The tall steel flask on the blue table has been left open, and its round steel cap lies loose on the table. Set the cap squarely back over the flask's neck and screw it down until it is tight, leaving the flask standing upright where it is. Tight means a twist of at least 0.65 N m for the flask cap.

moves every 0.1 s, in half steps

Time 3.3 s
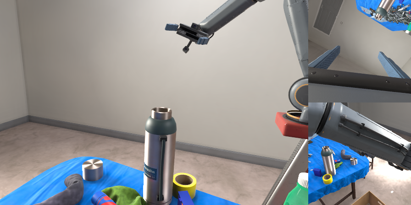C514 R528486460461507408587535466128e622434459

R500500500500500500472
R493508500507502503500
R485520498518506505500
R472532494531508509500
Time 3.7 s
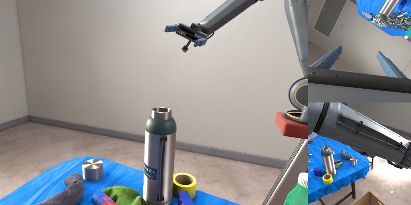C514 R526489460458514411585541467107e623433458

R462544493545512512500
R458550493551512513500
R460550497551510513500
R457552499552510512500
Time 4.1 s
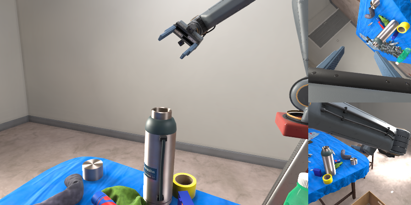C514 R516500459448540424577560480100e627431451

R458552498553508509500
R460552497555506508500
R461550498555504505500
R461548498556502503500
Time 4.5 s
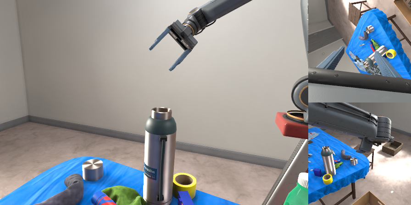C514 R508510458443561444573569501100e631430445

R461548498555500501500
R463548497555498501500
R463548497556496498500
R461548498553494495500
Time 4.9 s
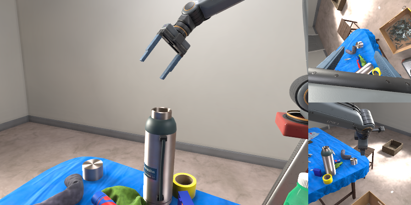C514 R499522458444579476572561534100e632430441

R458550498553490495500
R455552493550484497500
R449554487546476497500
R444560483540466496500
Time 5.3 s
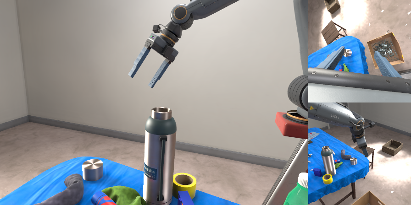C514 R488533455448585498565541564100e622431441

R442564480534460498500
R439568474529456501500
R441568471524454501500
R443572462524454501500
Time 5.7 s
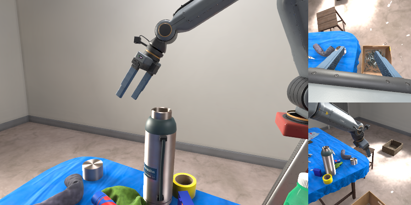C514 R474549449449586499538524590100e605437441

R447576449522454501500
R452580435519456500500
R459582427515460502500
R467582417514462503500
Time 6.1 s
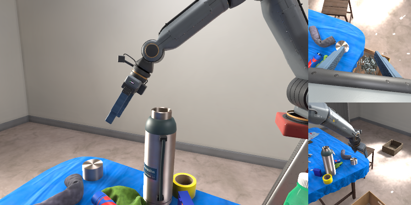C514 R464566434449586495506510599100e589445438

R471580417511464503500
R476574421508470502500
R479566428507474503500
R482554441507478503500
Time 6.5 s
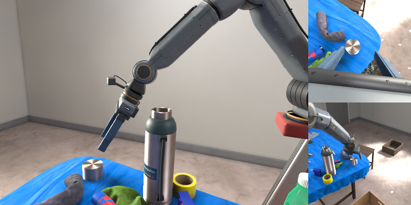C514 R459582417450586490484502599100e577453432

R488540458506484501500
R493522474503490501500
R498508489
R501502497498498501500
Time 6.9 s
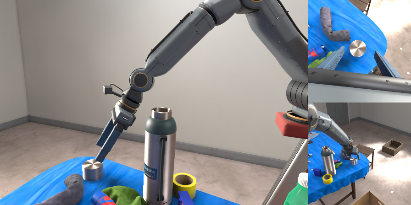C514 R458587412450586489477500597100e573457429

R500500500
R500498500500500500500
R500498500
hold
hold
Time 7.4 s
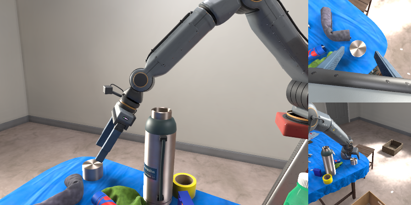C514 R458586412450586488477500597100e573457429

R495512496
R487532491
R481546488
R476552489
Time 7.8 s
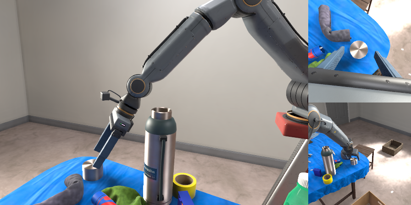C514 R455593410450586488477500597100e568461428

R480548491
R482538495
R487526499
R493518500
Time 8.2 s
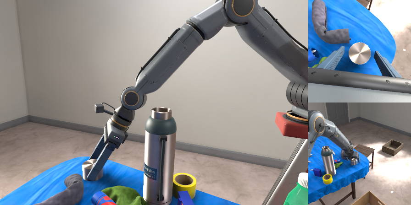C514 R451601409450586488477500597100e562468427

R497508499
R499504498
hold
hold
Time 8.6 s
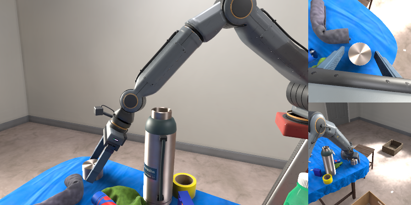C514 R451603409450586488477500597100e562469427

R500500500500500500460
R500500500500500500460
R500500500500500500460
R500498500500500500460
R500498500500500500460
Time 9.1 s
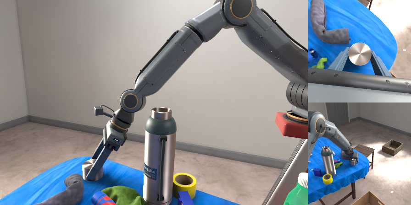C514 R451603409450586488477500597067e562469427

R500500500500500500490
R500500500500500500490
R501482502500500500490
R501456502
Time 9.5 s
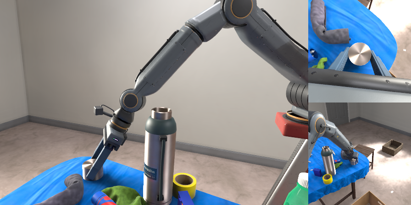C514 R451601409450586488477500597066e562468427

R506428499500498500500
R510404494500496500500
R521394489500492500500
R532394483499488498500
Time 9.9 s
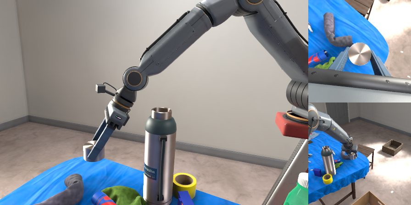C514 R454582407450585487474500597066e572458428

R539396480499484498500
R544400477500482500500
R546402476500480500500
R548400475499476498500
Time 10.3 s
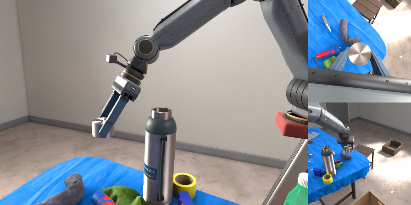C514 R462562403451585481463500593066e587446429

R548402475499476498500
R550402474499476498500
R556408469499476498500
R566416466499478498500
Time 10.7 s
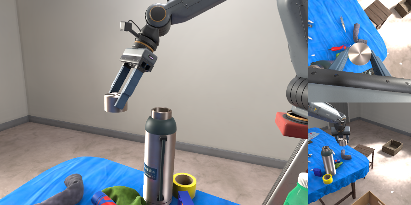C514 R475538397457586472445500584066e602438431

R579434460500480500500
R592456454499482498500
R593476456499486498500
R583488460499490498500
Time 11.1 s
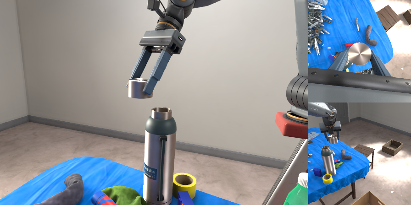C514 R494528388460585466435500576066e619432431

R567492467499494498500
R551496475
R533498484
R513500494500498500500
